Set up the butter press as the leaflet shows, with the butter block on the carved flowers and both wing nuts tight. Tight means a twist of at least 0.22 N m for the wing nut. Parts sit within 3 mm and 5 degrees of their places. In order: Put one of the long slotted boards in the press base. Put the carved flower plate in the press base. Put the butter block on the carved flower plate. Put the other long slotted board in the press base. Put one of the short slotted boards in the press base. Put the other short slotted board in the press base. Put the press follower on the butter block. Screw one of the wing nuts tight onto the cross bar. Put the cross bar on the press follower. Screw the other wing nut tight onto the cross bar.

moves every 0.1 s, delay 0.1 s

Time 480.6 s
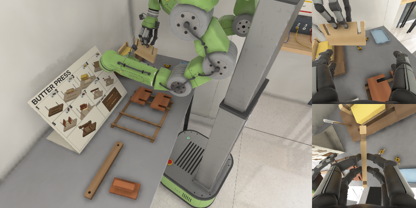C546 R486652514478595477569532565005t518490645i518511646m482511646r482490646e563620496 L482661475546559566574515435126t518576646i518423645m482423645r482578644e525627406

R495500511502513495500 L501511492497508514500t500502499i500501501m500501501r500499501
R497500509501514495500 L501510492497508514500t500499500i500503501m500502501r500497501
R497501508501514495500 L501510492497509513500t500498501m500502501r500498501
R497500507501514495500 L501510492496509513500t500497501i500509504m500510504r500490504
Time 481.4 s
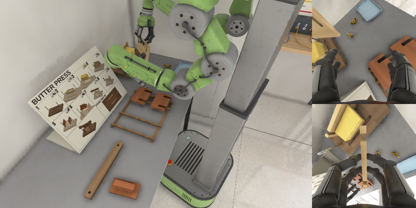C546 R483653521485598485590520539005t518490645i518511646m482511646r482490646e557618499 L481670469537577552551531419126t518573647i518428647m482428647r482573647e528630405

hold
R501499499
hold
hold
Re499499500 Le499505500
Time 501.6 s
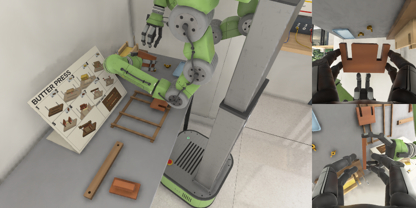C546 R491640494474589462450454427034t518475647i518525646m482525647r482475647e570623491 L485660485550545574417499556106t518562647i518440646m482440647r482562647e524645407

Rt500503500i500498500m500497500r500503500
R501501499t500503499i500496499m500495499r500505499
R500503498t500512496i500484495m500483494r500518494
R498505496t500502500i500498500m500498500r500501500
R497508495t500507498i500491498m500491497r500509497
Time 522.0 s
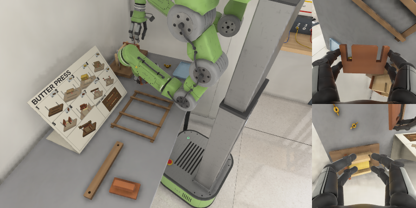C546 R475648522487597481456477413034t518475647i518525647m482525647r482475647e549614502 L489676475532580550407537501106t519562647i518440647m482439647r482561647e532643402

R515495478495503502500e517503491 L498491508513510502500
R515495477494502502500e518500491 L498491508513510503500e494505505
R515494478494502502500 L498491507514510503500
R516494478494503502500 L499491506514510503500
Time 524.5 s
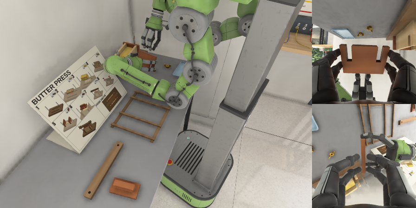C546 R490646492475589462450454427007t518487644i518510643m482509643r482490643e570626490 L485661485550544575417501555106t519562647i518440647m482439647r482561647e524646407

R496515493
R497513495
R498511496t500499500
R499507497
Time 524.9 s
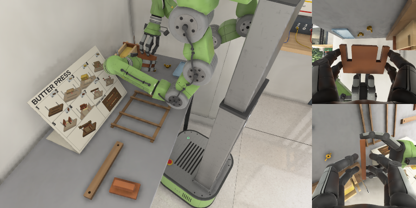C546 R488652490475589462450454427025t518479647i518521647m482520647r482479646e570630490 L485661485550544575417501555106t519562647i518440647m482439647r482561647e524646407

R500504498
R501502499
hold
hold
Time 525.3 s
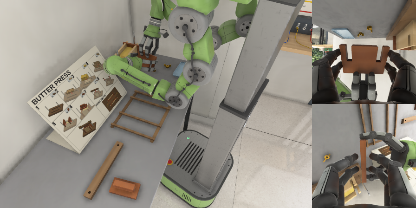C546 R488653489475589462450454427026t518479647i518521647m482521647r482479646e570630490 L485661485550544575417501555106t519562647i518440647m482439647r482561647e524646407

hold
Rt500505500i500495500m500495500r500505500
hold
Rt500505500i500495500m500495500
Rt500505500i500495500m500495500r500505500
Rt500505500i500495500m500495500r500505500
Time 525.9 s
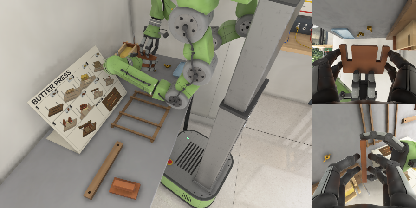C546 R488653489475589462450454427016t518485647i518516647m482516647r482484646e570630490 L485661485550544575417501555106t519562647i518440647m482439647r482561647e524646407

Rt500505500i500495500m500495500r500505500
Rt500501500i500494500m500494500r500505500
Rt500502499i500497499m500497499r500502499
Rt500514493i500481490m500481490r500518491
Rt500526485i500466478m500466478r500534479
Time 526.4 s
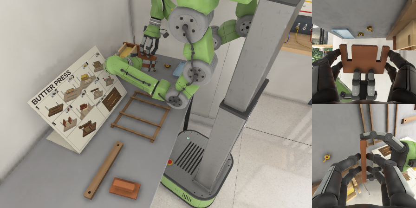C546 R488653489475589462450454427007t519488647i518511646m482511646r482488646e570630490 L485661485550544575417501555106t519562647i518440647m482439647r482561648e524646407

Rt500533479i500457468m500457468r500543469
Ri500458469m500458469r500542470
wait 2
Lt500492501i500515502m500514502r500485502
Lt501500500i500500501m500500501r500500501
Lt500501500i500499500m500499500r500501500
Lt500501500i500499500m500499500r500501500
Lt500502500i500499500m500499500r500501500
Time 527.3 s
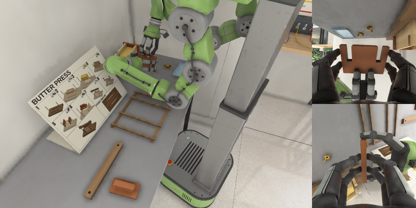C546 R488653489475589462450454427005t519490646i518511646m482511646r482490645e570630490 L485661485550544575417501555112t519565647i518437647m482436647r482564647e524646407

Lt500502500i500498500m500498500r500502500
Lt500509500i500491500m500491500r500509500
Lt500509500i500490500m500491500r500510499
Lm500493499r500507499
hold
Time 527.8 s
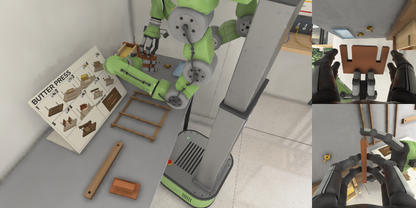C546 R488653489475589462450454427005t519490646i518511646m482511646r482490645e570630490 L485661485550544575417501555126t519574647i518426647m482427647r482573647e524646407

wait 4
L500499499
R501499500 L499498497
R502499501 L498497495
R503498502 L497496493
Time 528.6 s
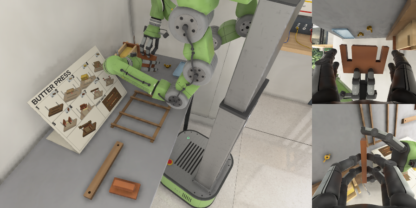C546 R488653490475589462450454427005t519490646i518511646m482511646r482490645e570630490 L484660485550544575417501555126t519575647i518426647m482426647r482574647e523646407

R503498503 L496495491
R503499504 L495494489499500500500
R504499505 L494496487497499500500
R504499505 L495500486494498500500
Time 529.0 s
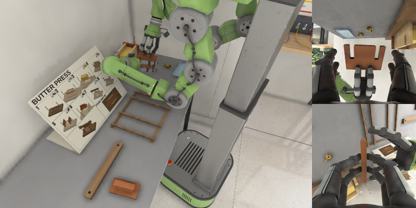C546 R489653491475589462450454427005t519490646i518511646m482511646r482490645e571630490 L482658481550545574416501555126t519574647i518426647m482426646r482574647e522645407

R504499506 L497506486491497500500
R504498507 L499511486488496500500t500497500i500502500m500503500r500497500
R504498508 L499514485485495501500t500491500i500508500m500509500r500492500
R503499508501499500500 L499517484483494501500t500488500i500511500m500512500r500488500
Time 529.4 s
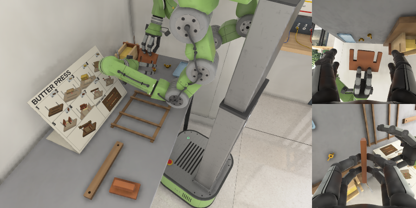C546 R490653494475589462450454427005t519490646i518511646m482511646r482490645e571629490 L480662474546556570414509550126t519572647i518428647m482428647r482572647e524644406

R501499508502499499500t500530481 L499517482483493501500t500490499i500510499m500511499r500489499
R499499508503499499500 L498515481483492502500t500492499i500510499m500511499r500489499
R497499508503499499500 L498513480483492502500t500494500i500510500m500512500r500489500
R496499507504498499500 L498513479483492502500t500495500i500511500m500513500r500487500
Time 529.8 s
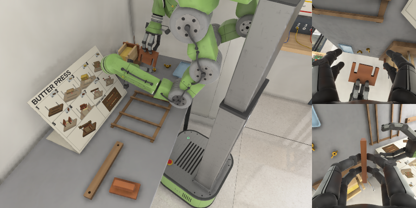C546 R490653498476590464450457425005t519490646i518511646m482511646r482490645e569628492 L478670466537572558409518536101t519559647i518442647m482443646r482557646e527643405

R494499508505498498500 L497512478483492503500t500494500i500512500m500513500r500487500
R492500508505497498500 L497511478484491503500t500493500i500511500m500513500r500488500
R491499507505497498500 L496509477484491504500t500492500i500511500m500513500r500488500e508495497
R490498507506497498500e493495501 L495508477484491504500t500491500i500512500m500512500r500488500e508493497
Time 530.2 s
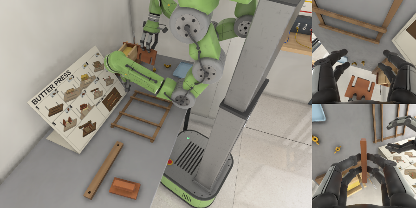C546 R487653501480593469452463420005t519490646i518511646m482511646r482490645e565624493 L476676457527586544404521519080t519551647i518455647m482459646r482542646e531642404

R489498508507497497500 L494506476485490504500t500491500i500512500m500510500r500489500
R487499508507496497500 L495506475485490505500t500491500i500511500m500505500r500495500
R486498508508496497500 L494503474485490505500t500490500i500505500m500503500r500496500
R487498509508497497500 L493501474485490506500t500488500i500504500m500502500
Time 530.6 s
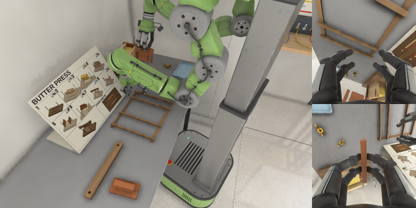C546 R482653505486596477455473415005t519490646i518511646m482511646r482490645e557620494 L473679446516595527401516501055t519540647i518469647m482469646r482531646e533640403

R487497508507496497500 L493499473486489506500t500498499i500506498m500506499r500494499
R487497508507496497500 L493498472487489506500t500493498i500514496m500514497r500486497
R487496508507496497500 L492498471488488505500t500499500i500501500m500500501r500499500
R487497508506497497500 L491498470490486505500t500492499i500506499m500505499r500494499
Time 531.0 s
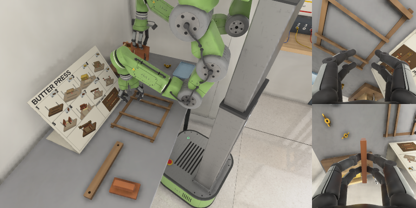C546 R476652509492599487459485410005t519490646i518511646m482511646r482490645e550615495 L469679433505599509402506483037t519531646i518478645m482478645r482522645e536640402

R486497508505497498500 L489499468493485503500t500499501i500493502m500493502r500507502
R486498507505497498500 L488500467496484502500
R486497507505498498500 L488500466498483501500m500494501r500506501
R485497506504498499500 L488500464499482501500
